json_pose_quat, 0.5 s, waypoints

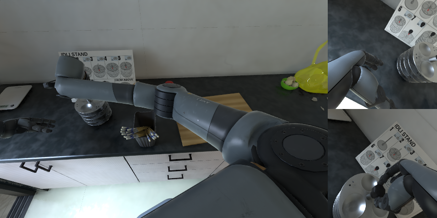R 712 90 199, 0 1 -100, 100 1 0, 13, tips 15 25 123, 25 67 125, 6 44 64, -13 42 57. L 625 273 149, -22 -79 -57, -81 -18 56, 96, tips 17 13 122, 29 -106 123, 6 -107 125, -18 -107 121. Camera 119 -33 657, 57 -28 -77, -44 -90 0
{"right": {"position": [0.712, 0.090, 0.199], "rotation": [0.002, -0.705, -0.709, -0.002], "gripper": 0.013, "thumb": [0.015, 0.025, 0.123], "index": [0.025, 0.067, 0.125], "middle": [0.006, 0.044, 0.064], "ring": [-0.013, 0.042, 0.057]}, "left": {"position": [0.625, 0.273, 0.149], "rotation": [0.446, 0.759, -0.458, 0.124], "gripper": 0.096, "thumb": [0.017, 0.013, 0.122], "index": [0.029, -0.106, 0.123], "middle": [0.006, -0.107, 0.125], "ring": [-0.018, -0.107, 0.121]}}

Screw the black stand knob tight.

{"right": {"position": [0.710, 0.090, 0.198], "rotation": [-0.001, -0.817, -0.577, -0.001], "gripper": 0.000, "thumb": [0.018, 0.036, 0.121], "index": [0.024, 0.057, 0.123], "ring": [-0.013, 0.043, 0.057]}}
